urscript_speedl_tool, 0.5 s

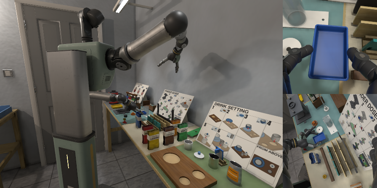R 212 -8 1094, -24 68 70, 97 23 11, 126, tips 0 -75 145, 23 74 147, 0 74 147, -23 74 147. L -13 411 1235, 67 64 37, 47 2 -88, 52, tips 0 36 145, 23 -84 143, 0 -34 146, -23 -79 145. Base. Camera 1296, 0 19 98, 100 1 0

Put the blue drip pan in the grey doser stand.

speedl(in_tool([0.000, 0.001, 0.000, 0.00, 0.00, 0.00]), a=5) # right
rq_move(0) # right
set_thumb([0.000, 0.000, 0.000]) # right
set_index([0.000, 0.000, 0.000]) # right
set_middle([0.000, 0.000, 0.000]) # right
set_ring([0.000, 0.000, 0.000]) # right
speedl(in_tool([0.040, -0.082, -0.099, -0.01, -0.02, -0.01]), a=5) # left
rq_move(179) # left
set_thumb([0.000, 0.000, 0.000]) # left
set_index([0.000, 0.011, 0.006]) # left
set_middle([0.000, 0.000, 0.000]) # left
set_ring([0.000, 0.000, 0.000]) # left
set_base([0.000, 0.000, 0.000])
